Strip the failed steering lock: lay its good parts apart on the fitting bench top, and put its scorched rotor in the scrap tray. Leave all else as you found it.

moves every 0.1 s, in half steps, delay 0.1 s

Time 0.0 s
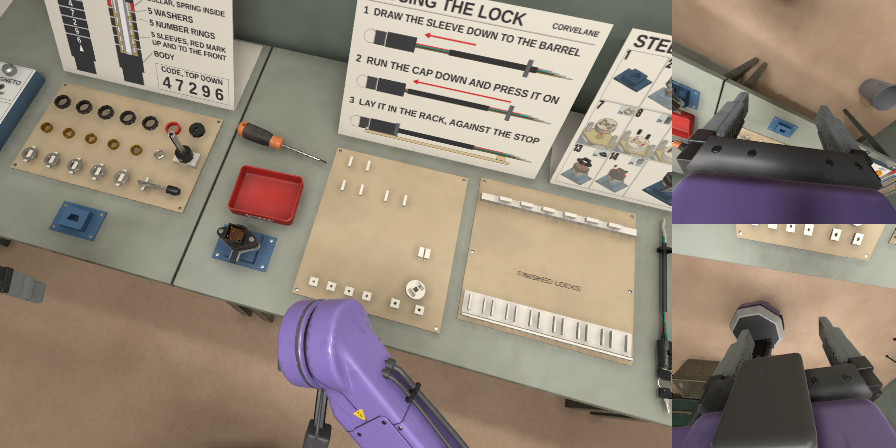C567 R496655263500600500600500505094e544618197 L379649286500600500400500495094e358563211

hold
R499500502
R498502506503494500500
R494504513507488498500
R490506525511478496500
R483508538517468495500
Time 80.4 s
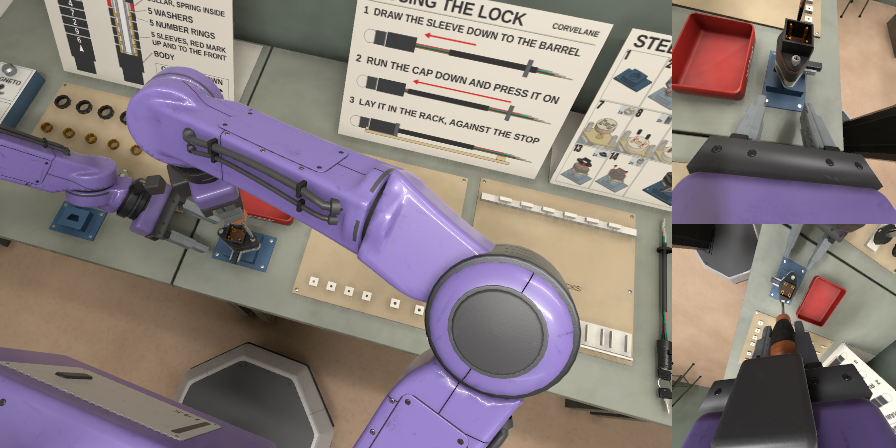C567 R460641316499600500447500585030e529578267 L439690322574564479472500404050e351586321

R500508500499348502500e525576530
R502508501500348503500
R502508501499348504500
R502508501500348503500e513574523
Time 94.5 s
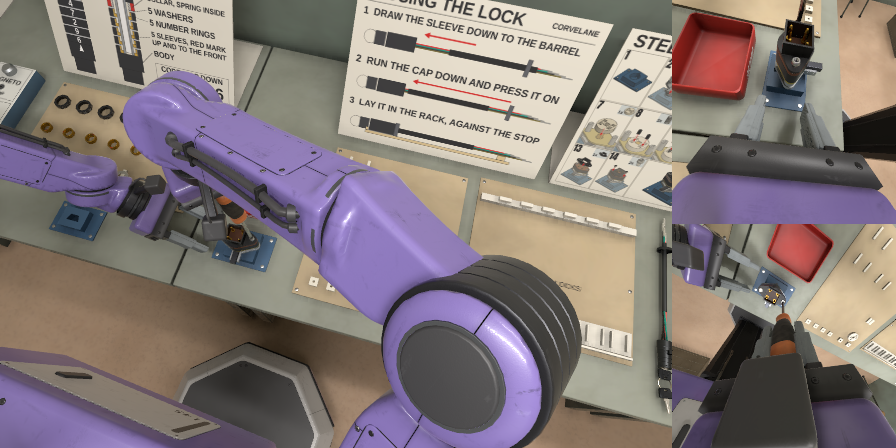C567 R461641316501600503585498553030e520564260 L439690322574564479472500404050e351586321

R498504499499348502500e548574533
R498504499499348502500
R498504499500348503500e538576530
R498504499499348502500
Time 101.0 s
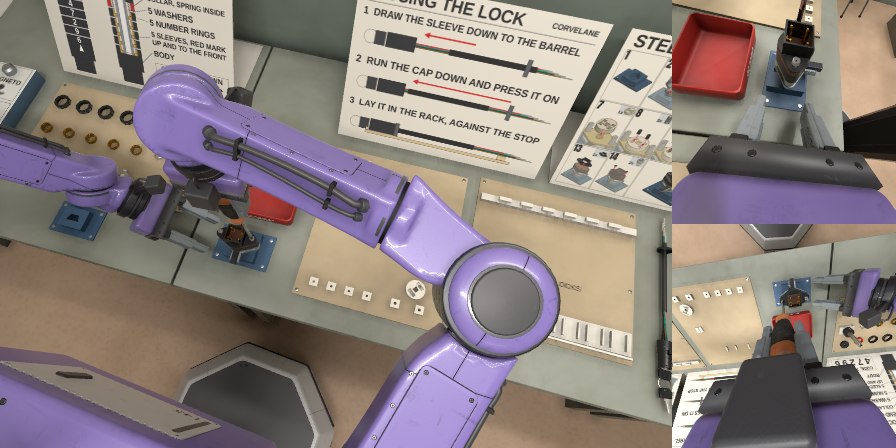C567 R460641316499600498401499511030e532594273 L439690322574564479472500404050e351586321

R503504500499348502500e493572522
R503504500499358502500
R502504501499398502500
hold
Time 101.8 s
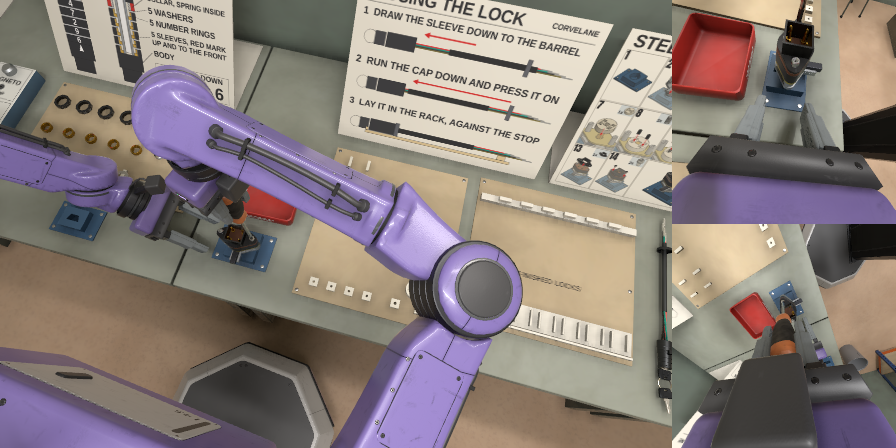C567 R461641316502600498447499415030e531607278 L439690322574564479472500404050e351586321

R500498500
R500492500499508502500
R500490500499548502500e505478494
R500492500499598502500e507460488
R498496499500632500500e509446482
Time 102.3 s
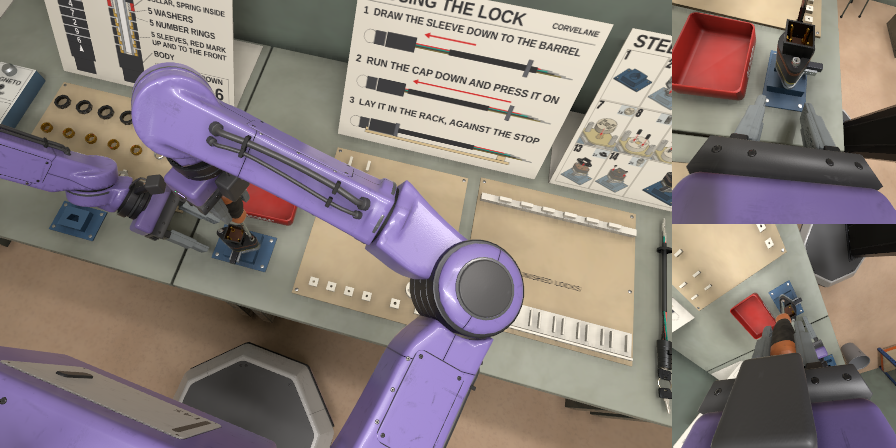C567 R461640316501600497440499420030e531606277 L439690322574564479472500404050e351586321

R498498499500646500500
R497498500500648500500e506436477
R499498502500648500500
R499498502500648500500e499440476
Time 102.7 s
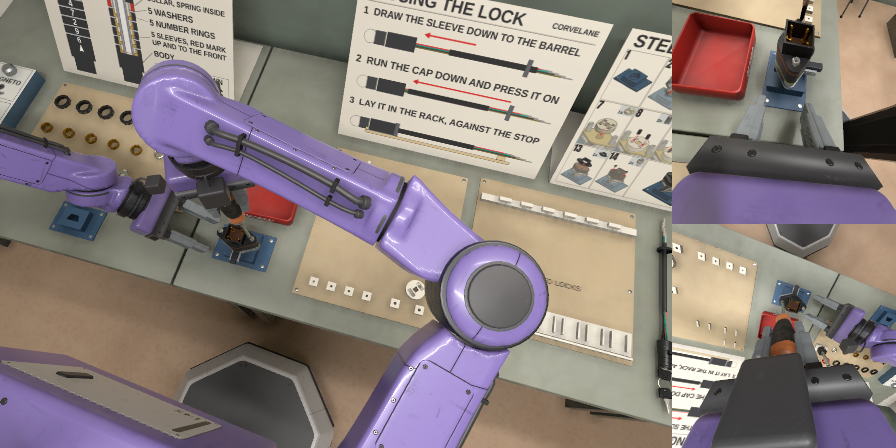C567 R460640315499600497401498490030e532596274 L439690322574564479472500404050e351586321

R500498503500650500500
R500498503500650500500e493440474
R500498503500650500500
R499498502500648500500e481436472
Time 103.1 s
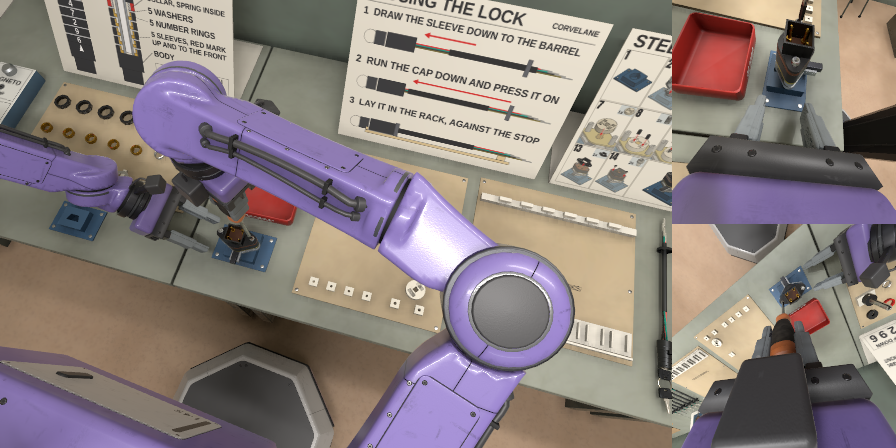C567 R460640316497600499430498571030e532585269 L439690322574564479472500404050e351586321

R500500503500648500500
R502500501500648500500e468436469
R502498501500650500500
R503498500500650500500e455436467
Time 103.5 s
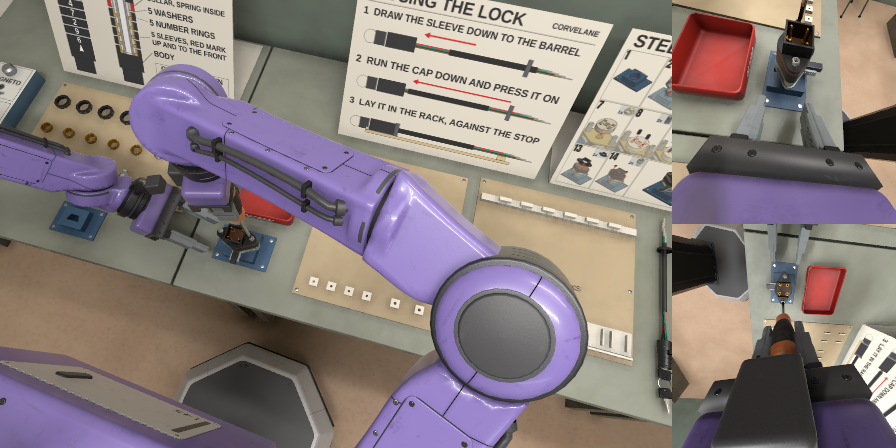C567 R460640316498600502523499597030e526571263 L439690322574564479472500404050e351586321

R503498500500650500500
R503498500500648500500e444442468
R503498500500648500500
R503498500500650500500e432450466
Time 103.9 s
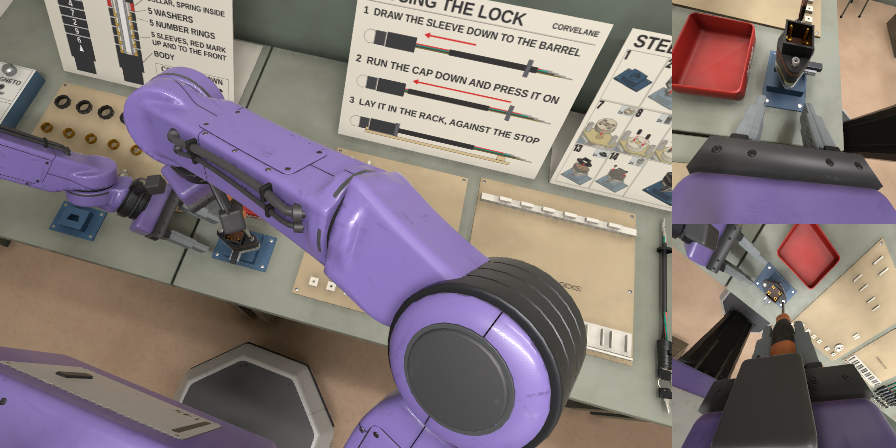C567 R461640316500600503585499553030e519562258 L439690322574564479472500404050e351586321

R503498500500650500500
R503498500500650500500e424460467
R501500498500640500500
R501506498500598500500
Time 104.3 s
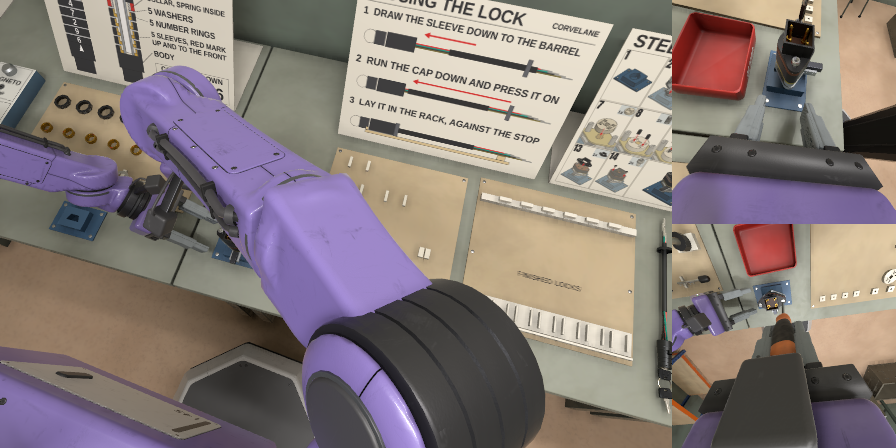C567 R461640316502600502594498466030e506554253 L439690322574564479472500404050e351586321

R501512498500542500500
R500510500500466500500
R500508500500406500500e555524524
R500504500500368500500e576536533
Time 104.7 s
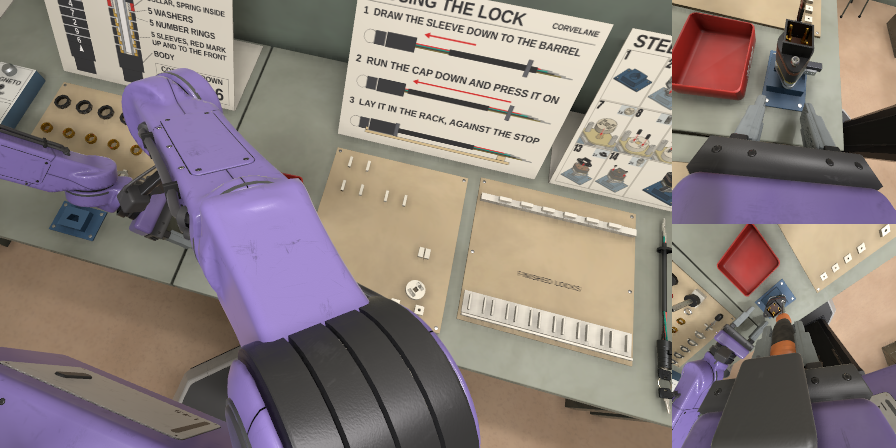C567 R461641316503600501581498441030e503552252 L439689322574564479472500404050e351586321

R500504503500354500500
R500504503499348502500e580550538
R499504502500348500500
R499504502500348500500e571562539
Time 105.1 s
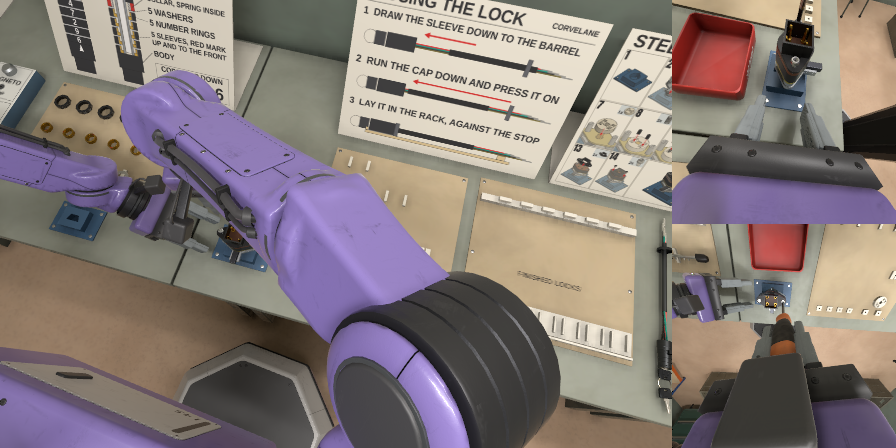C567 R461641316502600503599498511030e513558256 L439690322574564479472500404050e351586321

R497504500500348500500
R499504502499348502500e560572537
R499504502499348502500
R498504499500348503500e547574535
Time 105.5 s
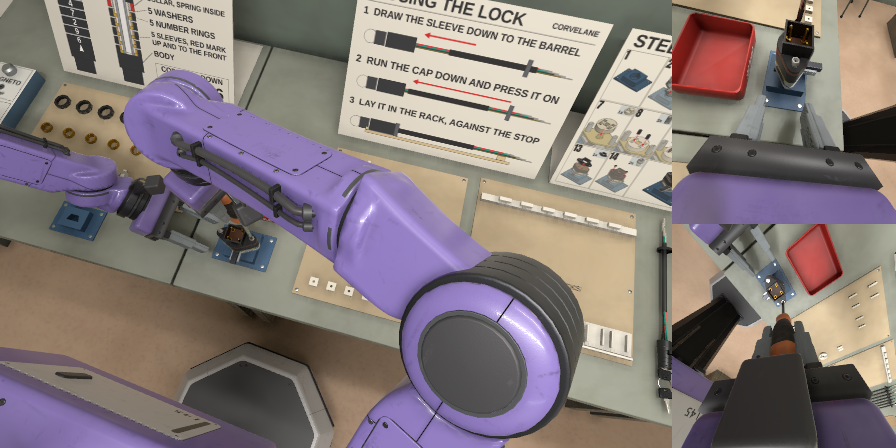C567 R460641316500600503553498585030e523568262 L439690322574564479472500404050e351586321

R498504499500348503500
R498504499500348503500e533576532
R498504499499348502500
R501504498499348502500e520576529
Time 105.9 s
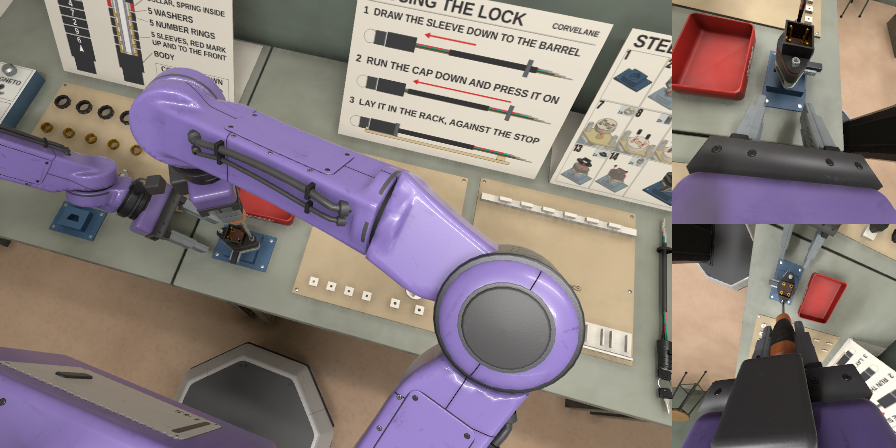C567 R460641316498600501467498594030e530579267 L439690322574564479472500404050e351586321

R501504498499348502500
R501504498498348503500e512574527
R501504498498348503500
R501504498499348502500e503572525
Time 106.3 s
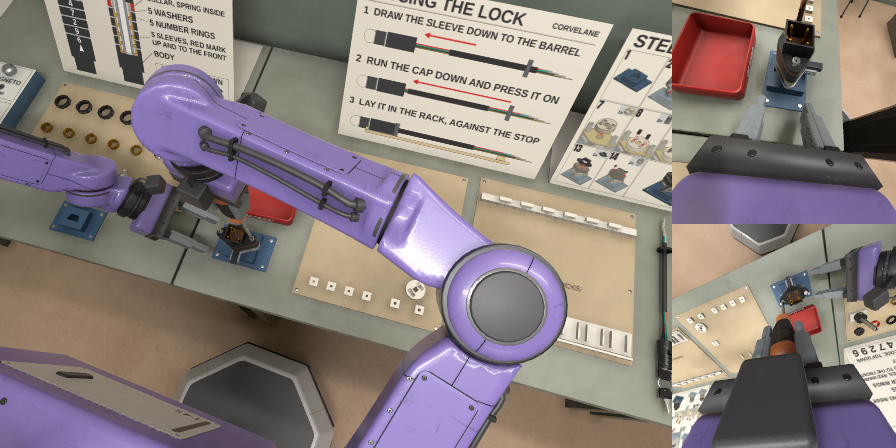C567 R460641316499600499406499533030e532590272 L439690322574564479472500404050e351586321

R501504498499348502500
R503504500499348502500e495572522
R503504500498356503500
R503504500498398503500
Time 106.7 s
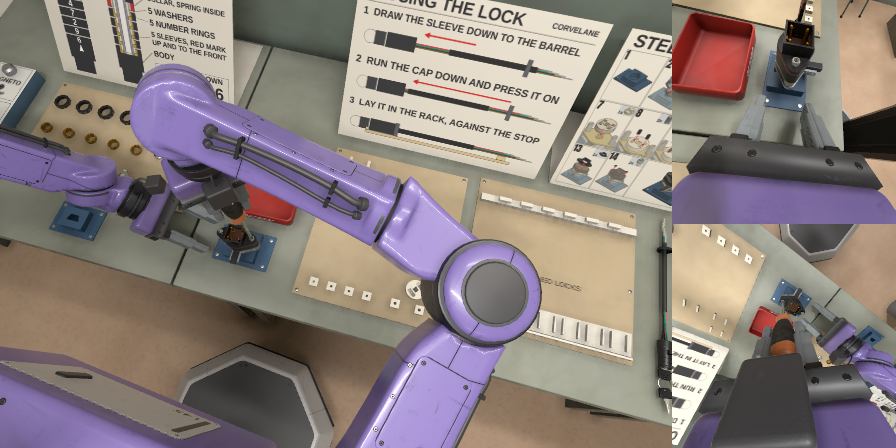C567 R461640315501600498416500447030e532601276 L439690322574564479472500404050e351586321

hold
R500504500499482502500
hold
hold
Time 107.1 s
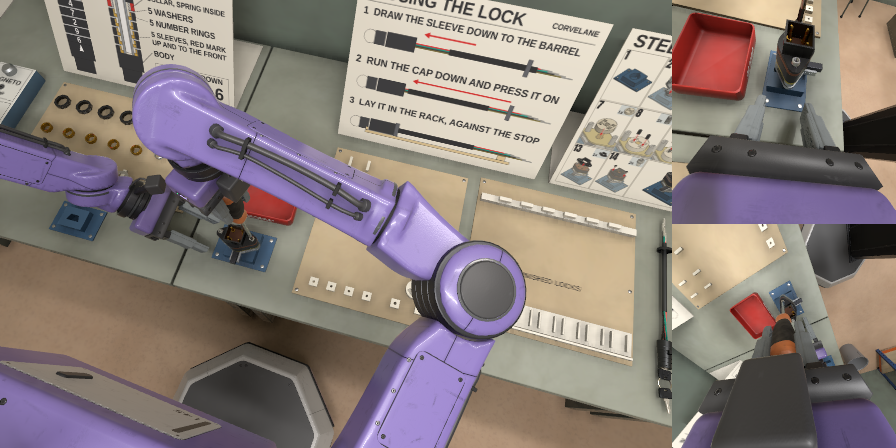C567 R461640315502600498446499416030e531606277 L439690322574564479472500404050e351586321

R500498500
R500492500499506502500
R500490500499548502500e501478496
R500492500499596502500e508458486
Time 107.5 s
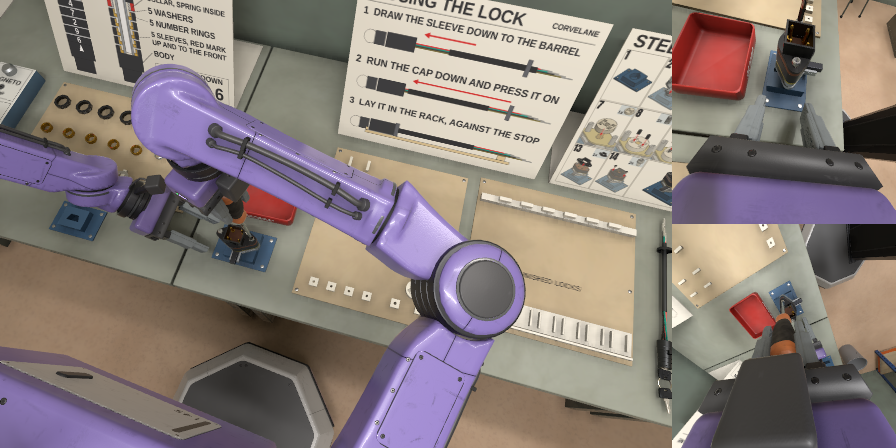C567 R461640316501600498445499417030e531605277 L439690322574564479472500404050e351586321

R498496499500632500500e509448482
R497498500500646500500
R497498500500650500500
R499498502500650500500e502436476
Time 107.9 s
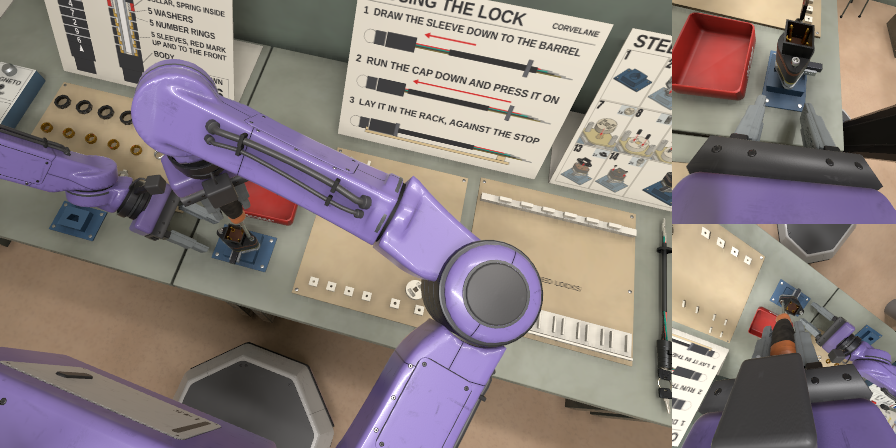C567 R460639315499600497406498467030e532598275 L439690322574564479472500404050e351586321

R499498502500648500500
R499498502500648500500e494440475
R500498503500648500500
R500498503500650500500e485438470
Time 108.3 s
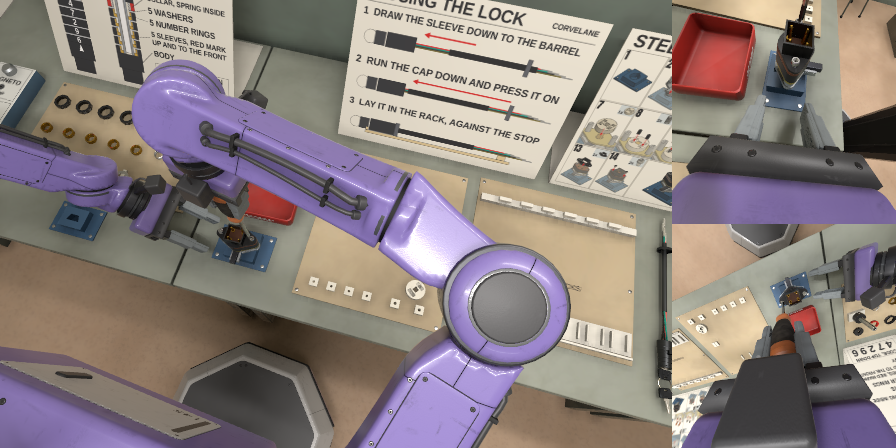C567 R460639316497600498416498553030e532586270 L439690322574564479472500404050e351586321

R500498503500650500500
R502500501500650500500e474436469
R502498501500648500500
R502498501500648500500e461436469
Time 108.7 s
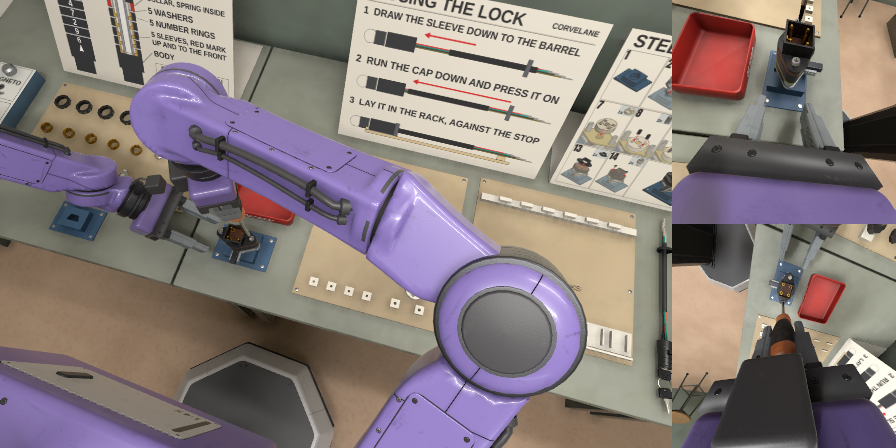C567 R460639316497600501489499599030e528575265 L439690322574564479472500404050e351586321

R502498501500648500500
R503498500500650500500e448440466
R503498500500650500500
R503498500500650500500e435446466
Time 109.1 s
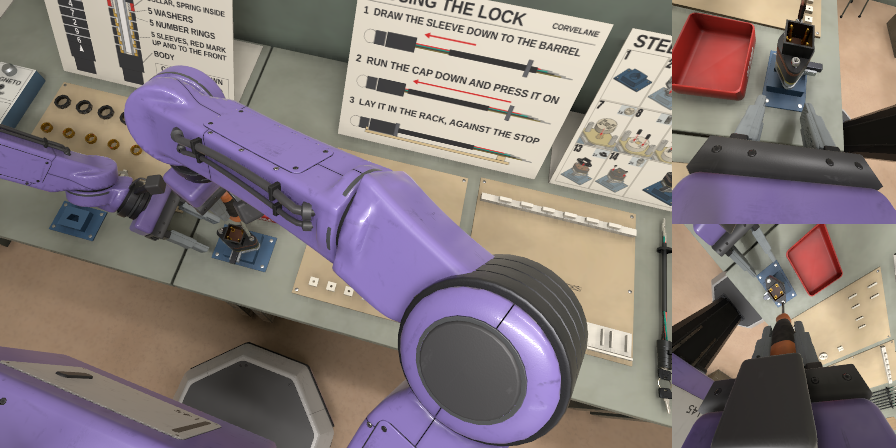C567 R460639316499600503571499570030e521564259 L439690322574564479472500404050e351586321

R503498500500650500500
R503500500500648500500e425456466
R503500500500648500500
R501500498500640500500e424470470
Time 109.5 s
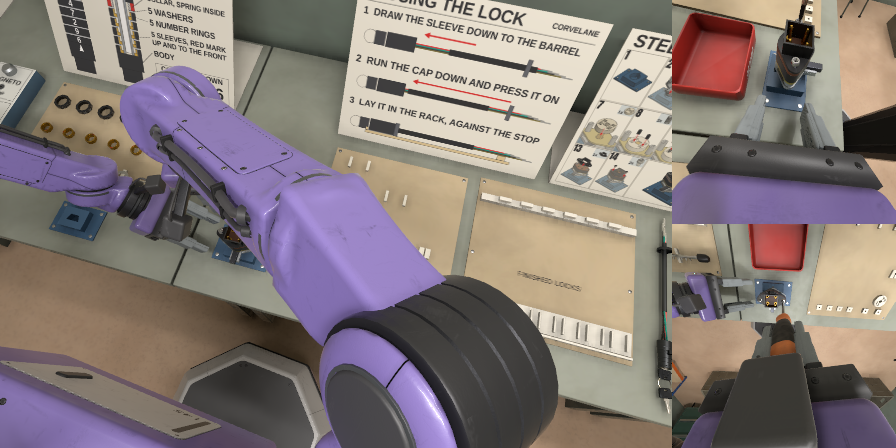C567 R461639316502600502599499488030e509555253 L439690322574564479472500404050e351586321

R501504498500600500500
R501510498500544500500
R503512500500466500500
R500508500500406500500e553522524
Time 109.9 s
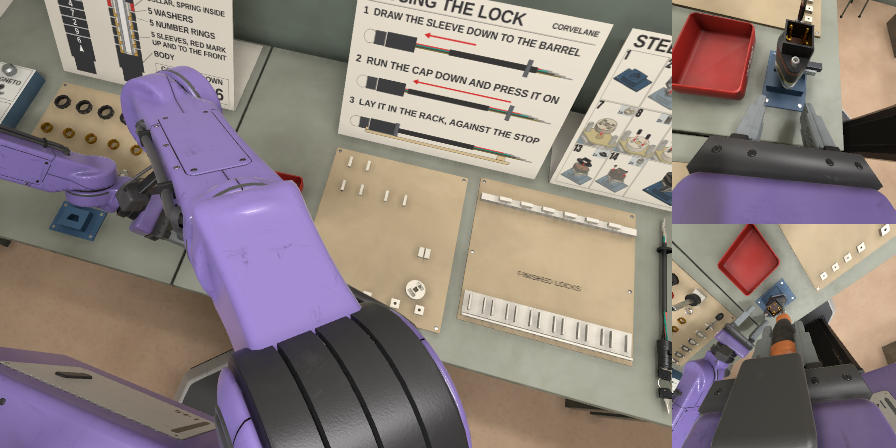C567 R461640316503600501572498431030e498551250 L439690322574564479472500404050e351586321

R500504500500368500500e576532533
R499504502500352500500
R500504503500348500500e580548538
R499504502500348500500
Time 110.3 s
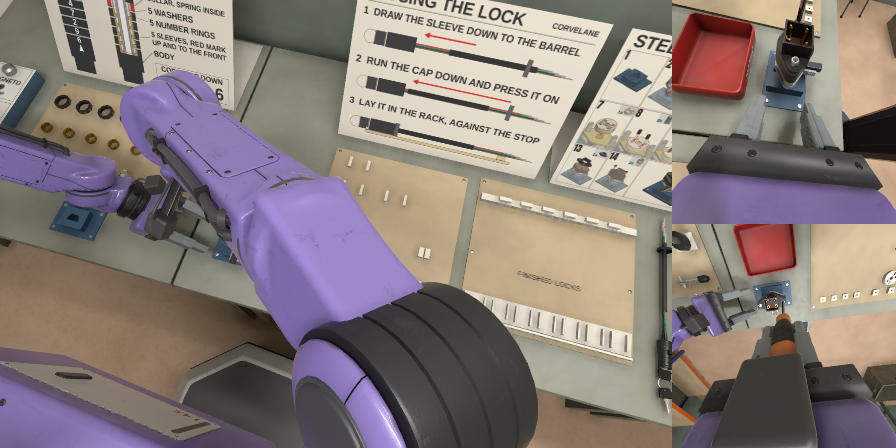C567 R461640316502600503599498489030e509555254 L439689322574564479472500404050e351586321

R499504502500348500500e571562539
R499504502500348500500
R499504502500348500500e561570539
R499504502499348502500
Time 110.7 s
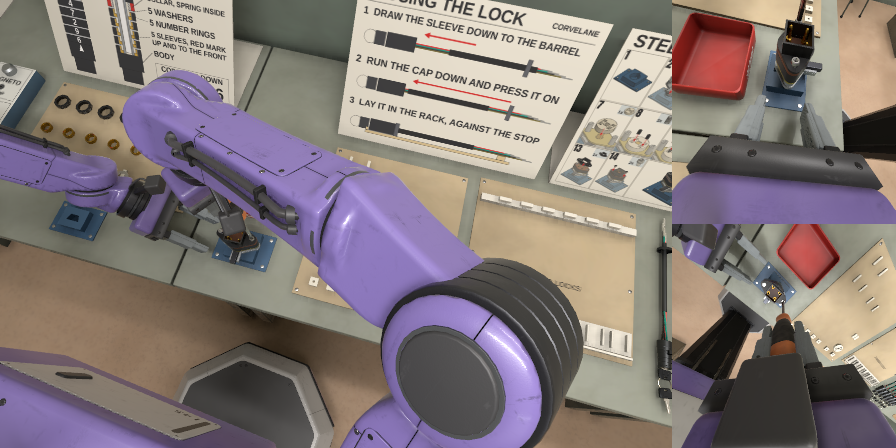C567 R460640316500600503562498578030e523567261 L439690322574564479472500404050e351586321

R498504499499348502500
R498504499500348503500e541572532
R498504499500348503500
R498504499500348503500e531578532
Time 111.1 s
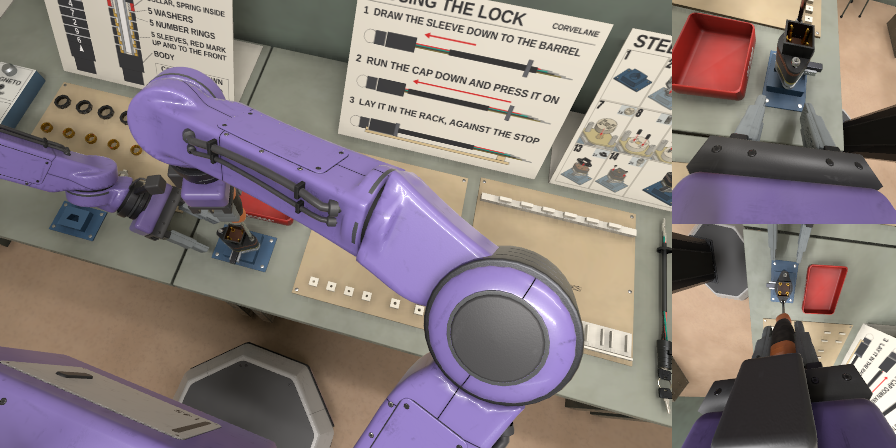C567 R460640316498600501489499599030e528575265 L439690322574564479472500404050e351586321

R500504500499348502500
R501504498499348502500e518574529
R501504498499348502500
R501504498498348503500e511574524
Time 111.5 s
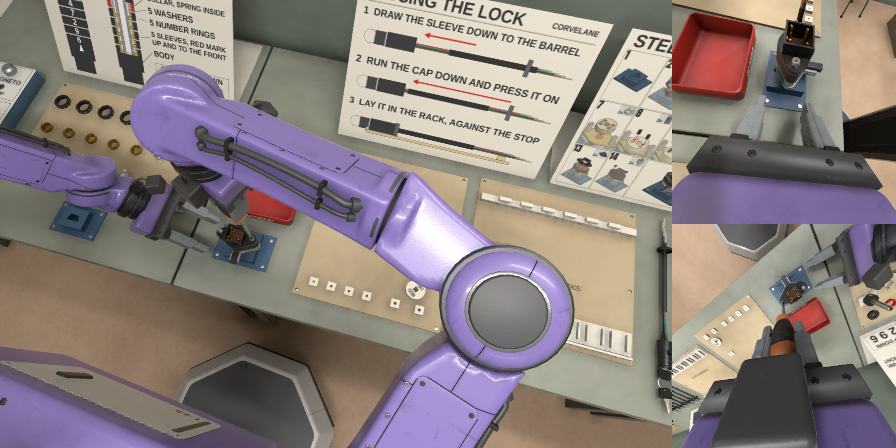C567 R460640316499600499415499553030e531586271 L439690322574564479472500404050e351586321

R501504498498348503500
R503504500499348502500e500570523
R503504500499348502500
R503504500499358502500e495568519
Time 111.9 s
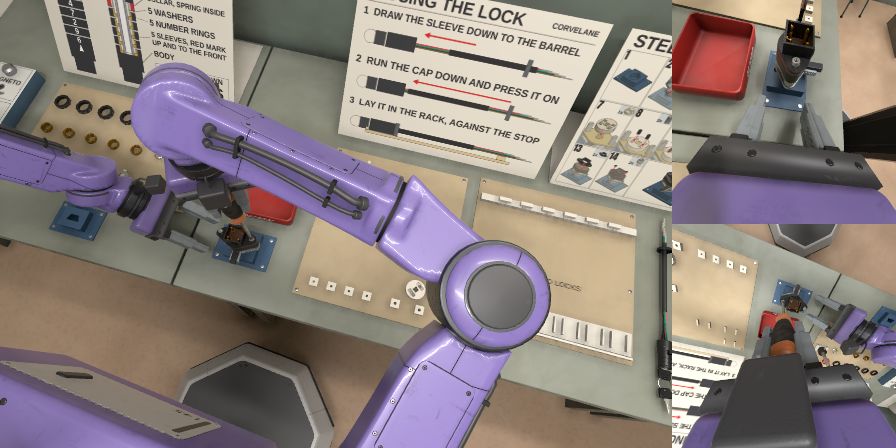C567 R460640315500600498406499467030e532597275 L439690322574564479472500404050e351586321

R502504501499398502500
hold
hold
R500504500499494502500
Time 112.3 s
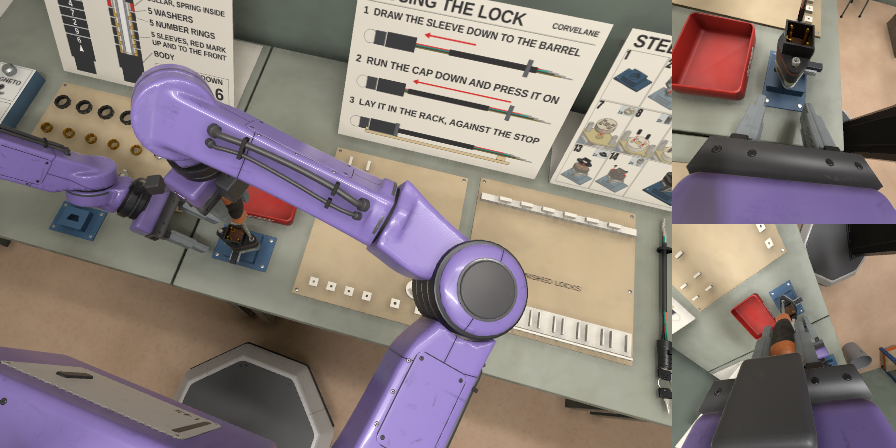C567 R461640316502600498445499416030e531605277 L439690322574564479472500404050e351586321

hold
hold
R500498500
R500492500499508502500
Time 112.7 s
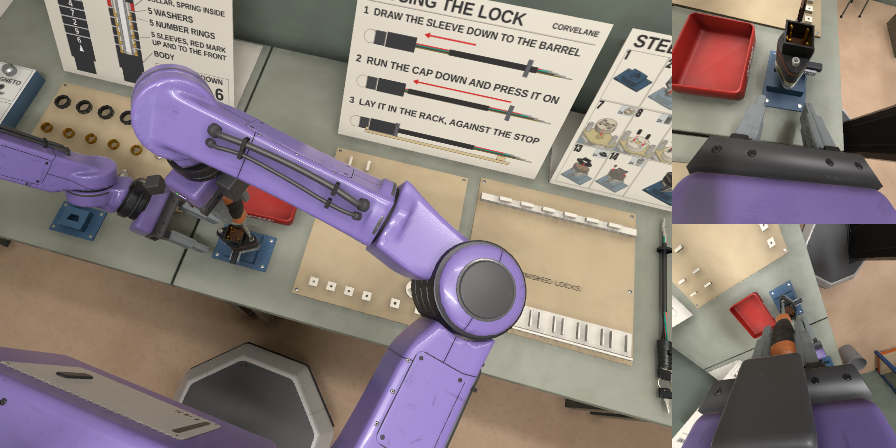C567 R461640316502600498447499415030e531606277 L439690322574564479472500404050e351586321

R500490500499546502500
R498492499499592502500e504456488
R498496499500624500500e505448484
R498498499500636500500
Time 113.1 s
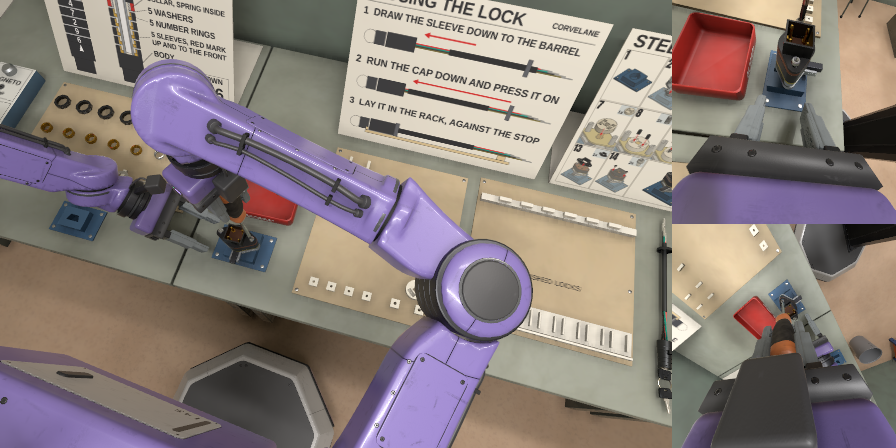C567 R461639315500600497422498437030e532600275 L439690322574564479472500404050e351586321

R499498502500638500500e505442478
R499498502500640500500
R499498502500640500500e499442476
R499498502500640500500
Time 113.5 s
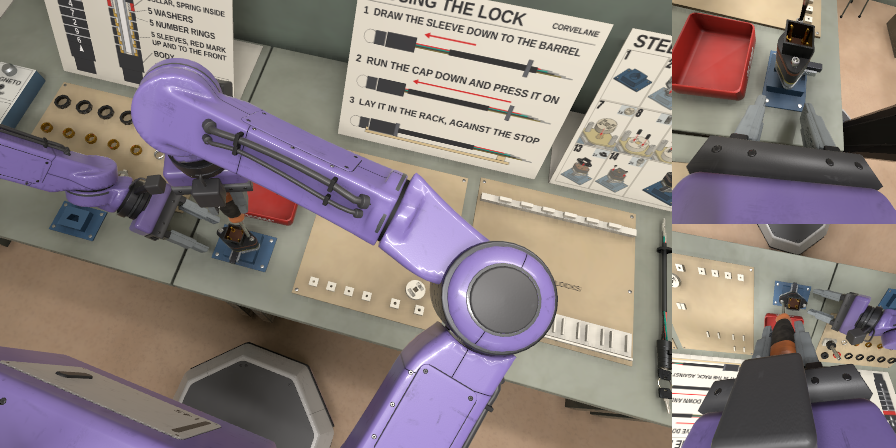C567 R460639316498600497400498505030e532592273 L439690322574564479472500404050e351586321

R499498502500640500500e492444475
R500498503500640500500
R502500501500640500500e483442473
R502500501500640500500
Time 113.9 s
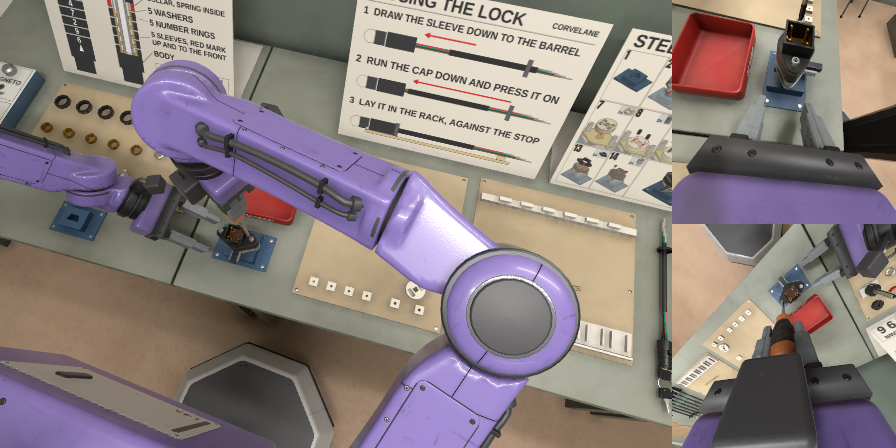C567 R460639316497600499437498578030e531581268 L439690322574564479472500404050e351586321

R502498501500640500500e472440470
R502498501500640500500
R502498501500638500500e458440469
R502500501500632500500
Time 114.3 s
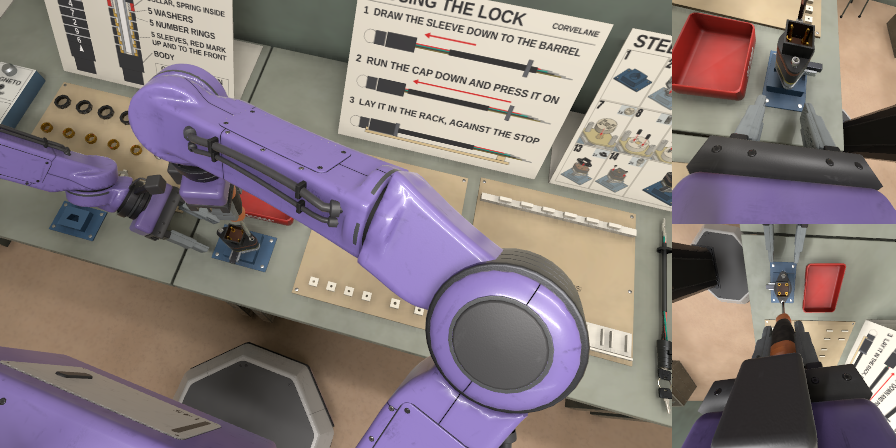C567 R460639316497600502516498599030e526571263 L439690322574564479472500404050e351586321

R502504501500592500500
R502510501500542500500
R500510500500470500500e514520514
R500508500500416500500e534542525
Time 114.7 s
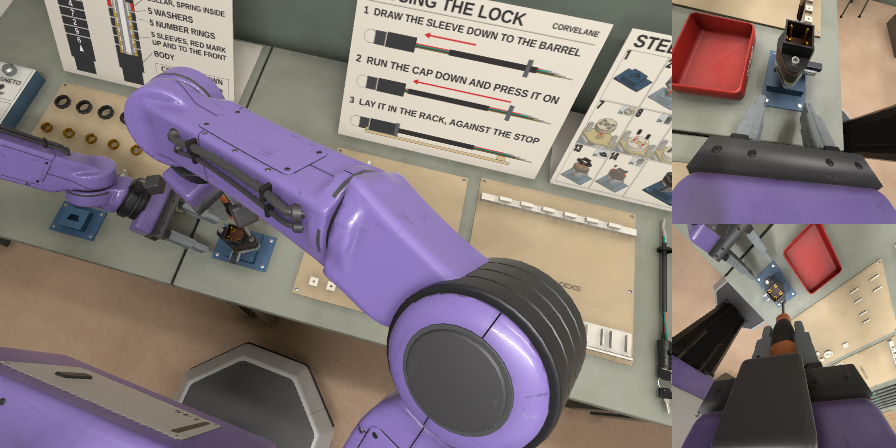C567 R460640316499600503569498572030e520563259 L439690322574564479472500404050e351586321

R500504500502382501500e543556529
R498504499502370501500
R498504499502366501500e538564530
R498504499500372500500
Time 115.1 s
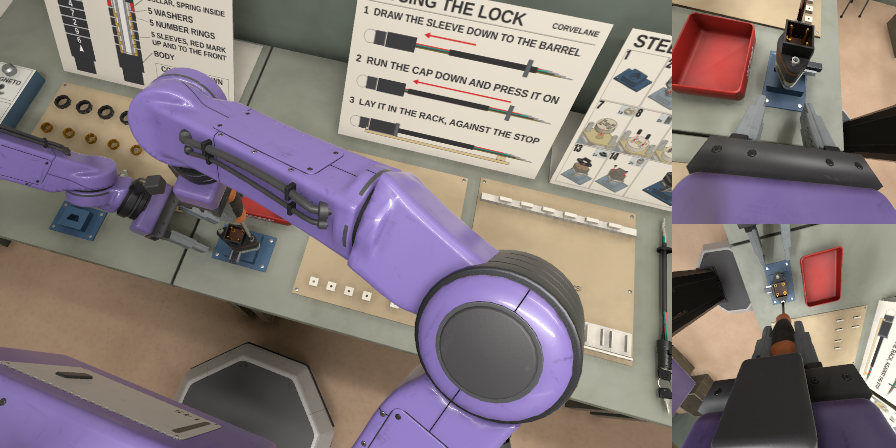C567 R460640316498600502509498600030e527573264 L439690322574564479472500404050e351586321

R500504500500408500500
R500504500499450502500
hold
hold
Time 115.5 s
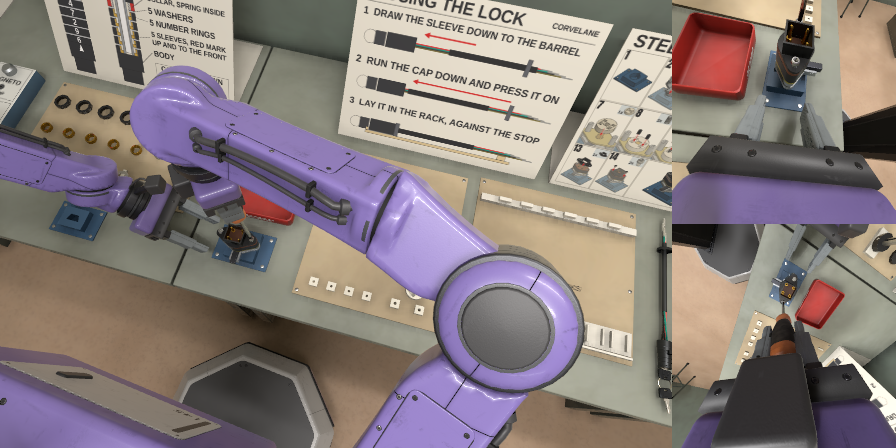C567 R460640316497600500460499592030e529578267 L439690322574564479472500404050e351586321

hold
R500504500502456501500e510526510
R500504500500414500500
R500504500499382502500e517558524
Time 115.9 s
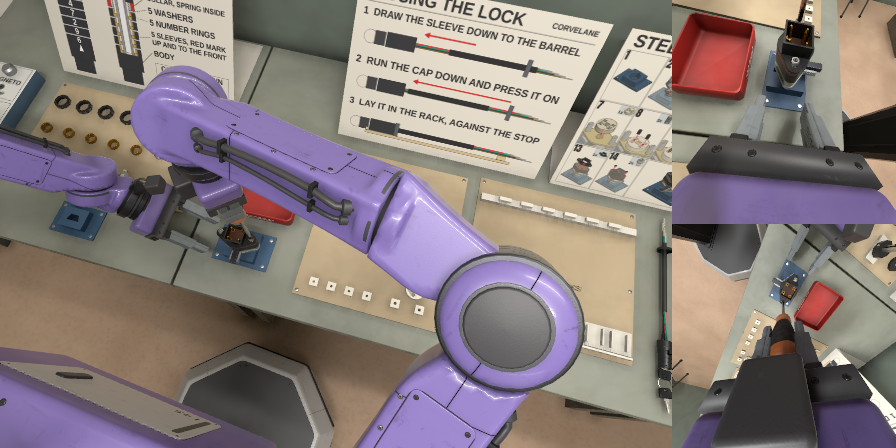C567 R460640316497600500455499589030e530579267 L439690322574564479472500404050e351586321

R500504500499374502500
R501504498500370503500e514562524
R501504498500370503500
R501502498500370503500e508564522
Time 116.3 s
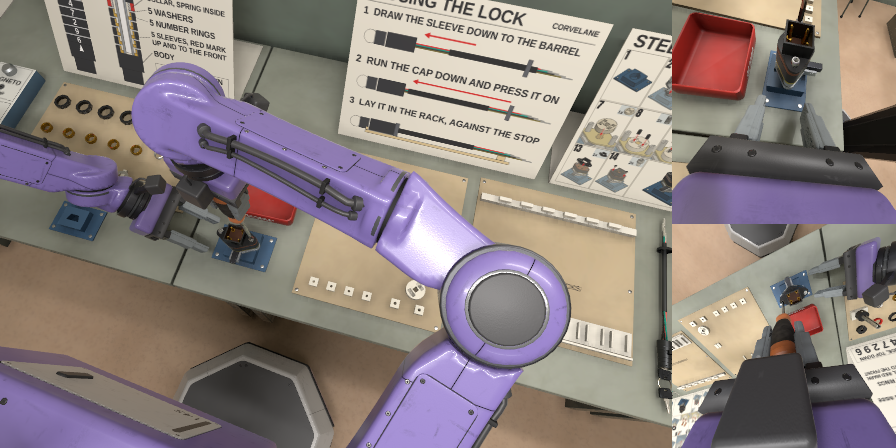C567 R460640316498600498407499538030e532588271 L439690322574564479472500404050e351586321

R501502498499370502500
R500502500499370502500
R502502501499378502500e498560519
R502502501499414502500
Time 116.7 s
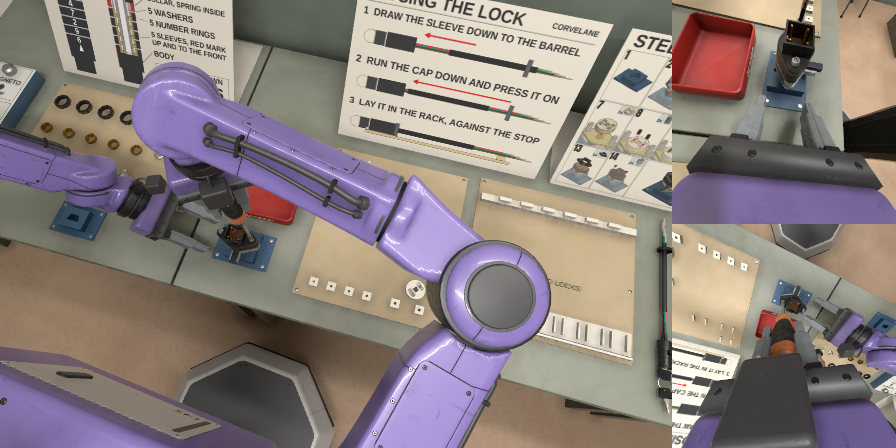C567 R461640315501600497411499454030e532599275 L439690322574564479472500404050e351586321

R500504500500454503500
hold
hold
R500502500
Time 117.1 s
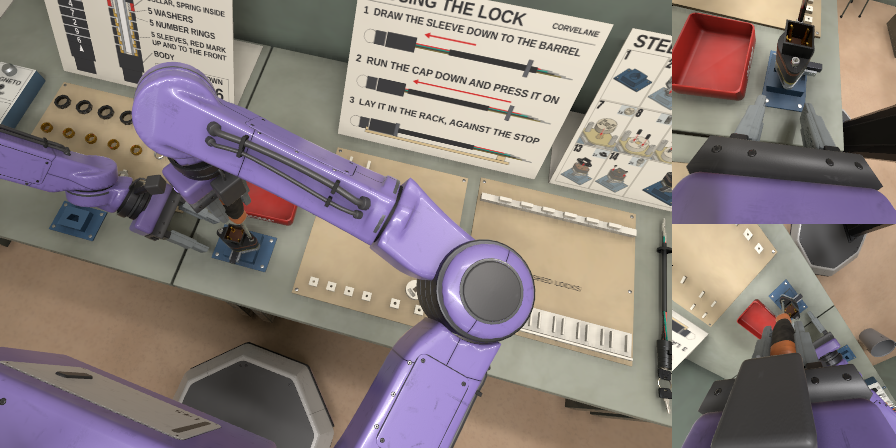C567 R461640315501600497428499431030e532602276 L439690322574564479472500404050e351586321

R500500500 L499498502
R500488500500510503500 L493490502
R500476500502524504500 L486476504
R497466500503556510500 L478460505
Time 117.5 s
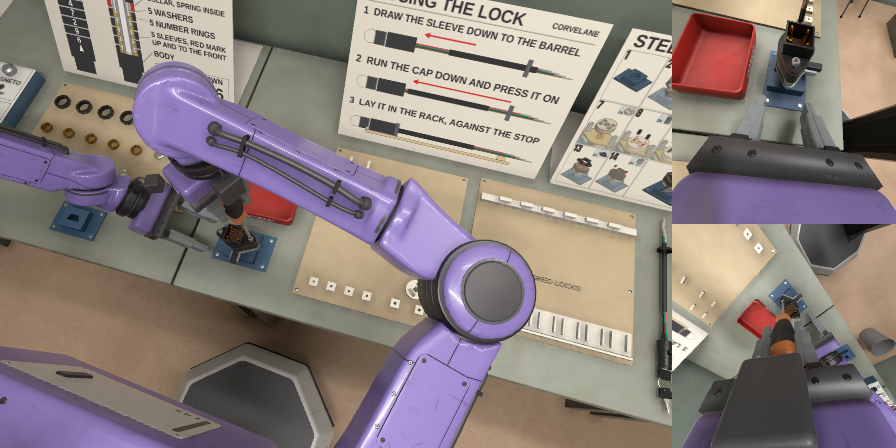C567 R461640316500600497426498433030e532602276 L438689323574564479472500404050e351586320

R494464501503586515500 L468446508
R494468501501608518500e520458472 L461432510
R495470503499618520500e522462469 L457420512
R492474507495622522500e518464471 L456412511500502503500
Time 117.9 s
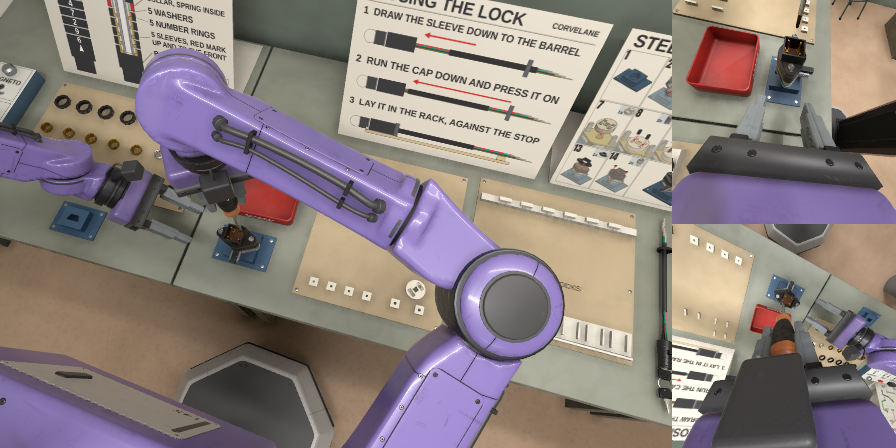C567 R460634316491600501403492477030e534595272 L433679324574564479473501404050e348577314

R488478511490624525500e518466471 L456408511501504506500
R486484514486624527500e513470474 L460406512501504508500
R485492519482622529500e512474476 L466404514503506510500
R483498522479620529500e509478479 L477404520503506510500
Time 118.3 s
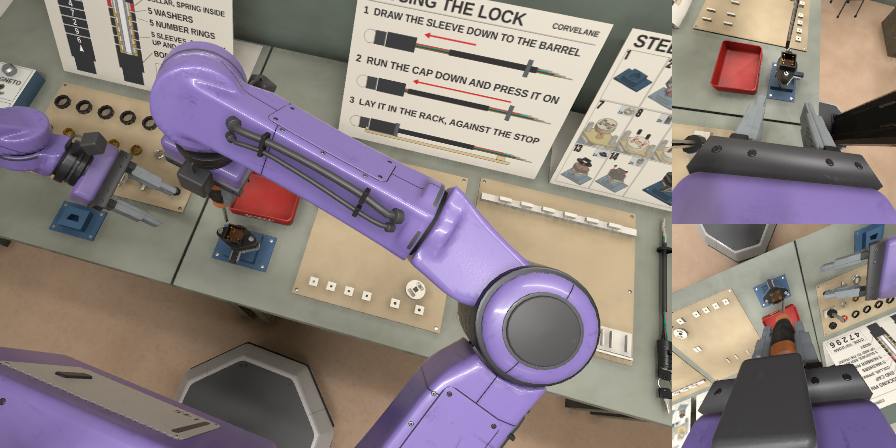C567 R458631318479598506416479549030e537590267 L425663326572566479471500404050e348563301

R480500525477620533500e507480482 L487402526503506510500
R479502527473618534500e504480485 L501404534501506508500e551452449
R479504527470618535500e503480487 L513408541502506507500e584452459
R479504527466616537500e500482487 L526414544502506507500e586462472
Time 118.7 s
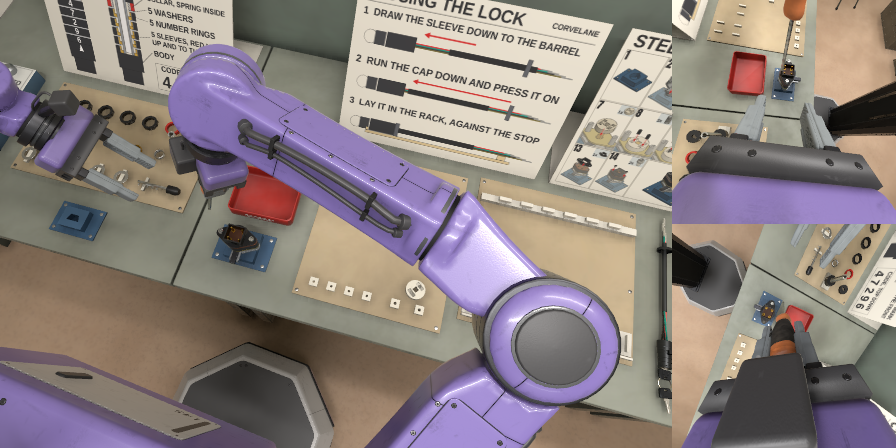C567 R454631322467594512474479594030e539586264 L423646331567571478468500405050e353554289

R480506528462614538500e499482489 L534424545502506507500
R479504527458612540500e497482490 L534438537502504507500
R476504527454610542500e496482492 L531454532502504504500
R476504527449608544500 L532480518
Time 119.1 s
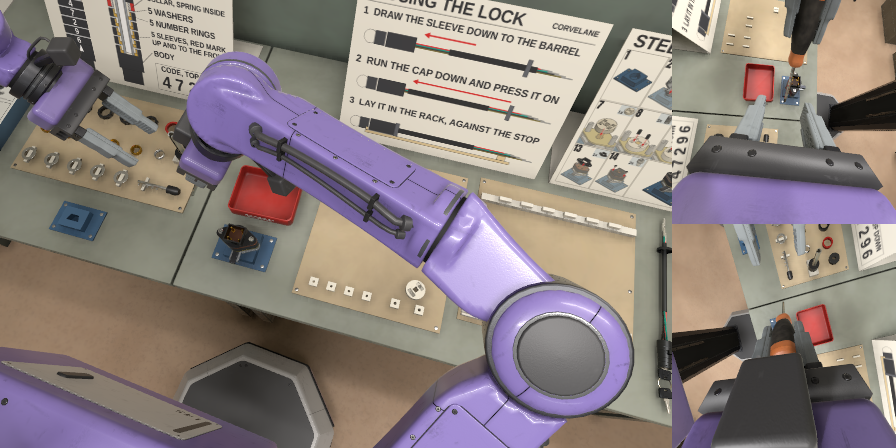C567 R451632327456588517543504590030e538583262 L428634338563574477466500406050e365549285

R478506528447606544500 L532502508
R479504527444602548500 L532520498502500501500
R479504527441600548500e490484497 L529526492
R480502525441594548500e490488500 L527530488
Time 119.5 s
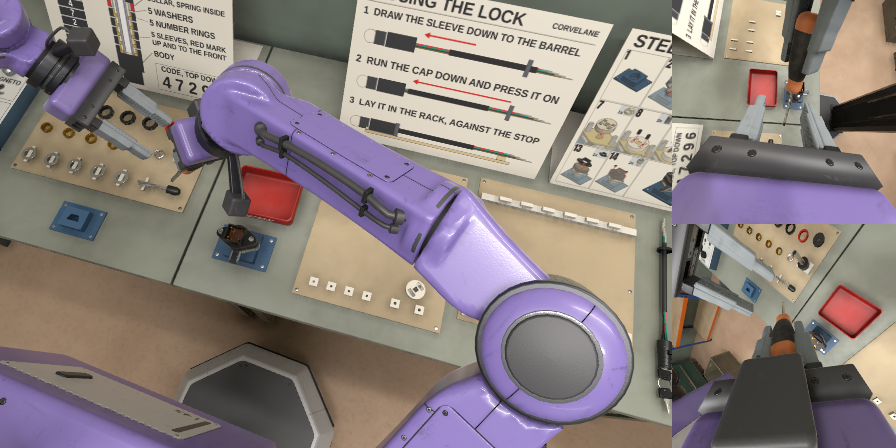C567 R447633332445580522580544541030e537579261 L434634340562575477465500406050e369549288

R481502523444584545500e489490501 L524530489
R485502519454566535500e492492501 L523528490
R489502514466546527500e493494502 L519522492
R495500509480526515500e497496500 L512514494
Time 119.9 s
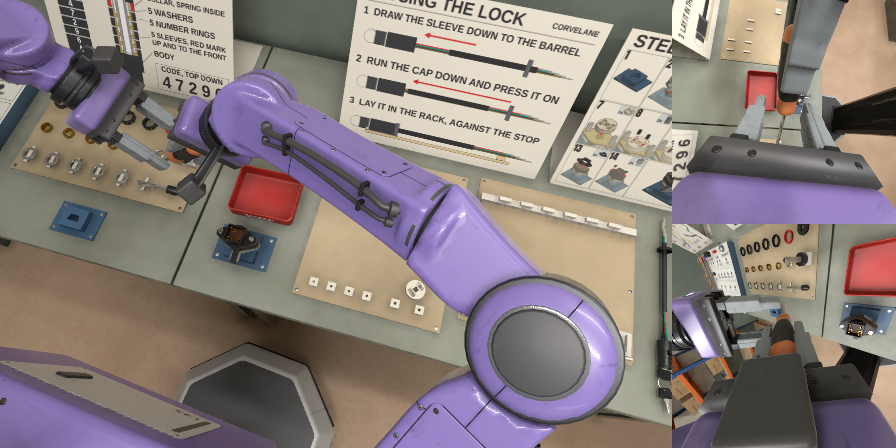C567 R443633336437573526572567485030e535577261 L438639338562575477465501406050e371549290

Re498498499
L501502498
L500500500
hold
